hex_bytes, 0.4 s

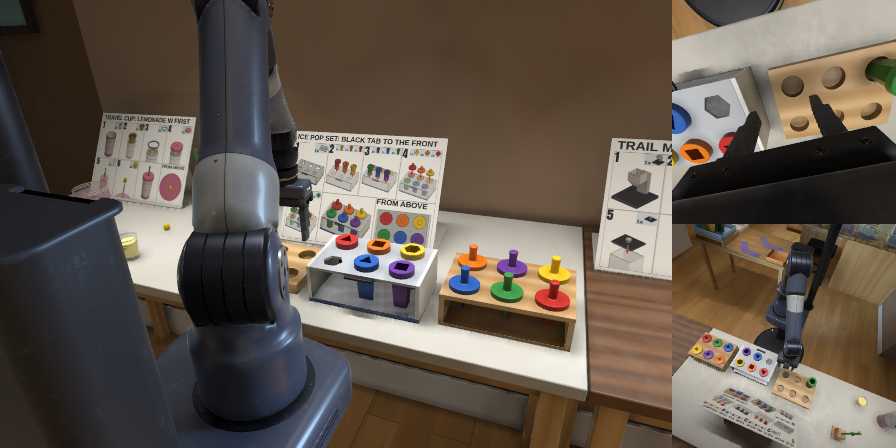R -130 461 927, 1 100 0, -94 1 33, 66. Base. Camera 596, -3 43 90, 100 6 0

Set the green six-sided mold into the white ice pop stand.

778CC38057E480675E673800800800
